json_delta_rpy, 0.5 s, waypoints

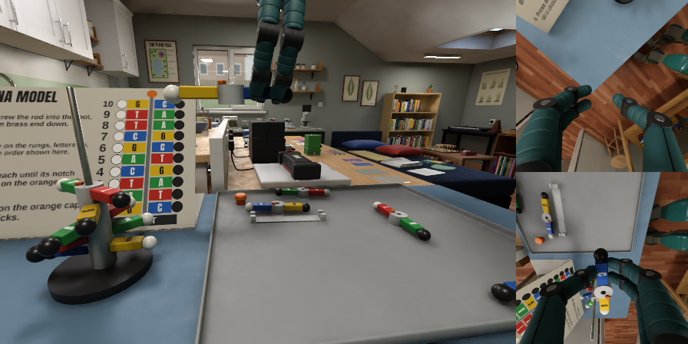R 434 -154 244, 4 13 -99, -97 26 -1, 11, tips 0 -14 145, 12 13 147, -12 14 146. L 464 333 292, 0 1 -100, -91 -42 0, 30, tips 0 24 145, 12 -23 147, -12 -23 147. Base. Head -24 15. Camera 191 -38 218, 88 -39 -26, -40 -91 0

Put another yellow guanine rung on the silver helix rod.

{"right": {"position": {"x": 55.1, "y": 144.4, "z": 28.1}, "rotation": {"roll": 0.4, "pitch": 0.4, "yaw": 0.0}, "grip": 0.00, "thumb": {"thumb_x": 0.0, "thumb_y": 24.5, "thumb_z": -13.0}, "index": {"index_x": 0.0, "index_y": -20.0, "index_z": -8.9}, "middle": {"middle_x": 0.0, "middle_y": -19.9, "middle_z": -8.9}}, "left": {"position": {"x": 0.0, "y": 0.1, "z": -0.9}, "rotation": {"roll": -0.1, "pitch": 0.1, "yaw": 0.0}, "grip": 0.24, "thumb": {"thumb_x": 0.0, "thumb_y": 0.1, "thumb_z": 0.0}, "index": {"index_x": 0.0, "index_y": -0.7, "index_z": -0.1}, "middle": {"middle_x": 0.0, "middle_y": -0.1, "middle_z": -0.1}}, "base": {"forward": -0.1, "left": -0.1, "turn_left": 0.0}}
